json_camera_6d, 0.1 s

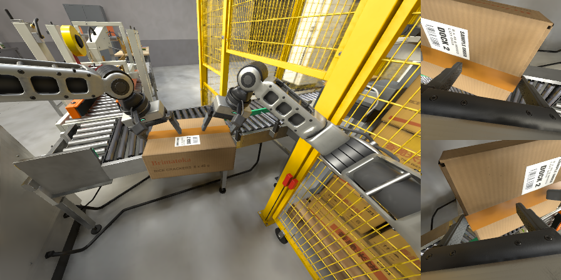R 28 -39 500, -36 56 74, -92 -11 -37, 97. L -165 -19 483, 22 52 82, -96 24 11, 110. Base. Head -8 38. Camera 458, 0 -79 -62
{"right": {"position": [0.028, -0.039, 0.500], "rotation": [0.127, 0.820, -0.557, -0.923, -0.108, -0.370], "gripper": 0.097}, "left": {"position": [-0.165, -0.019, 0.483], "rotation": [0.138, 0.819, -0.557, -0.965, 0.238, 0.111], "gripper": 0.110}, "base": [0.000, 0.000, 0.000], "head": [-0.139, 0.662]}

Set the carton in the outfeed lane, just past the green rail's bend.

{"right": {"position": [0.021, -0.040, 0.496], "rotation": [0.132, 0.824, -0.551, -0.910, -0.120, -0.397], "gripper": 0.094}, "left": {"position": [-0.157, -0.022, 0.480], "rotation": [0.132, 0.824, -0.551, -0.959, 0.246, 0.138], "gripper": 0.110}, "base": [0.029, 0.000, 0.000], "head": [-0.140, 0.662]}
